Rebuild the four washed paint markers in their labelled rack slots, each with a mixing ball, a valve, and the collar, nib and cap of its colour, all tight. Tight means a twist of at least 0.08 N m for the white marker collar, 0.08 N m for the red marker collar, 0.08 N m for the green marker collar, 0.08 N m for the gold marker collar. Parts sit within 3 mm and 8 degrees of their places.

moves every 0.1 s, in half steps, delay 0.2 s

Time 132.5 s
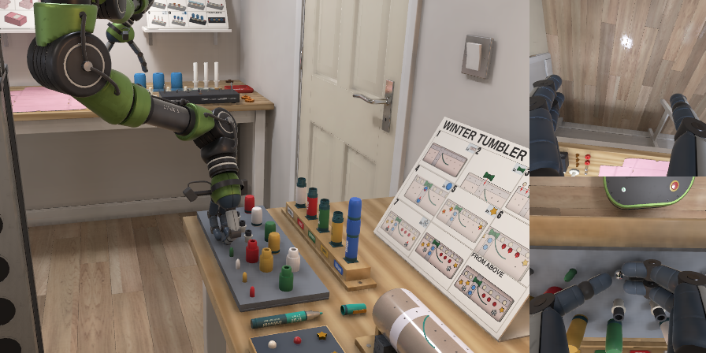C519 R482627512500600500462500592012t500484629i512514630m488514630e422530474 L384568720500600500406500465126t500575645i512426647m488426647e393511639

hold
R500500500
R504500502
R505500504
R507500503
hold
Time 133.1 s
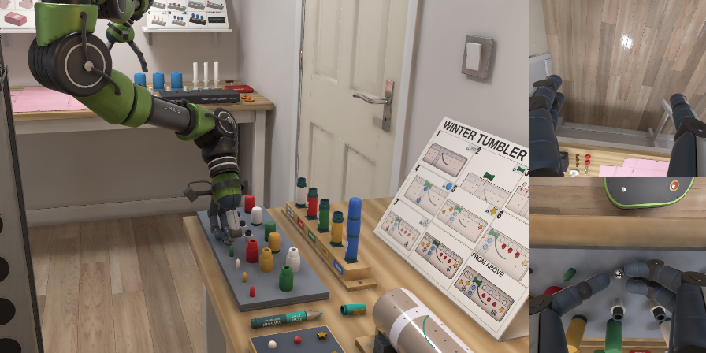C519 R483627512500600500462500592015t500483629i512516631m488515631e422530474 L384568720500600500406500465126t500575645i512426647m488426647e393511640

hold
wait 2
R498502499
R498506499
R498508499
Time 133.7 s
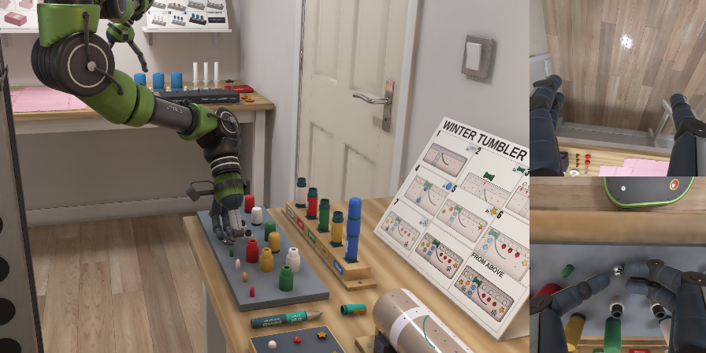C519 R483627513500600500462500592015t500483629i512516631m488515631e423530475 L384568720500600500406500465126t500575645i512426647m488426647e393511639

R498508499
hold
hold
hold
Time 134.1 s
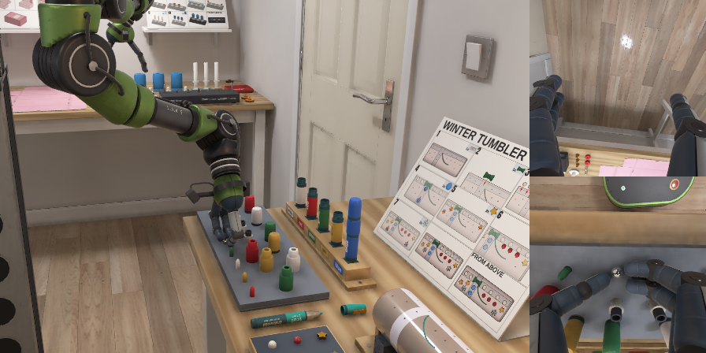C519 R483628513500600500462500592015t500483629i512516631m488515631e424530475 L384568720500600500406500465126t500575645i512426647m488426647e393511639

Rt500504501i500495500m500495500
hold
Rt500504501i500495500m500495500
Rt500501500i500499500m500499500
Rt500502499i500498499m500498499
